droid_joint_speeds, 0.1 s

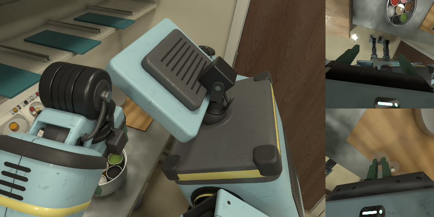R joints 123 66 -87 120 94 -94 -2, 437 -314 923, 0 0 -100, 83 -56 0, 13. L joints 144 50 -53 115 -43 115 -93, 308 218 1206, 0 -21 -98, -2 -98 21, 110. Torso joints 364. Base. Camera 129 464 1582, 22 -75 -63, -95 -31 4

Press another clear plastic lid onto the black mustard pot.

[0.08, -0.02, 0.08, -0.02, 0.10, -0.12, 0.01, 0.94, 0.00, 0.00, 0.00, 0.00, 0.00, 0.00, 0.00, 0.00, 0.000, 0.000, 0.000, 0.00]
